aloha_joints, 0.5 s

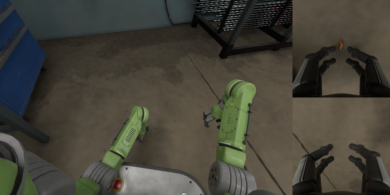R joints 13 -22 85 48 123 144 20, 473 -287 242, 0 0 -100, -1 100 0, 40, tips 18 -28 147, 18 28 147, -18 28 146, -18 -28 146. L joints -17 -18 49 59 145 110 -28, 437 89 48, 0 0 -100, 99 -17 0, 27, tips 18 22 147, 18 -22 147, -18 -22 146, -18 22 147. Torso joints 32. Base. Head 8 52. Camera 106 10 872, 61 8 -79, 14 -99 0
[-0.296, -0.315, 0.862, 1.034, 2.523, 1.917, -0.493, 0.22, 0.018, 0.022, 0.147, 0.018, -0.022, 0.147, -0.018, -0.022, 0.146, -0.018, 0.022, 0.147, 0.224, -0.382, 1.485, 0.835, 2.153, 2.506, 0.348, 0.32, 0.018, -0.028, 0.147, 0.018, 0.028, 0.147, -0.018, 0.028, 0.146, -0.018, -0.028, 0.146, 0.032, 0.000, 0.000, 0.000, 0.138, 0.908]

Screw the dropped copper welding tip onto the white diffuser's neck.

[-0.296, -0.296, 0.822, 1.018, 2.548, 1.867, -0.471, 0.21, 0.018, 0.021, 0.147, 0.018, -0.022, 0.147, -0.018, -0.022, 0.146, -0.018, 0.022, 0.147, 0.224, -0.382, 1.484, 0.835, 2.154, 2.506, 0.348, 0.32, 0.018, -0.028, 0.147, 0.018, 0.028, 0.147, -0.018, 0.028, 0.146, -0.018, -0.028, 0.146, 0.032, 0.000, 0.000, 0.000, 0.138, 0.908]
